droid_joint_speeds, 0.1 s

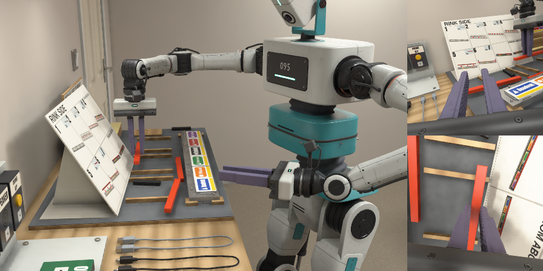R joints 88 37 -85 80 -92 93 -27, 544 -228 72, 0 0 -100, 93 -36 0, 16. L joints 0 83 -36 119 -133 -28 15, 465 213 130, 70 -72 0, -72 -70 0, 24. Torso joints 399. Base. Camera 972 1128 531, -42 -86 -28, -90 44 -1

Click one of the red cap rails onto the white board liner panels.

[0.01, 0.49, 0.05, 0.69, 0.05, 0.06, 0.20, 1.00, -0.02, 0.01, 0.01, 0.03, 0.04, 0.00, -0.04, 0.81, 0.000, 0.000, 0.000, 0.00]
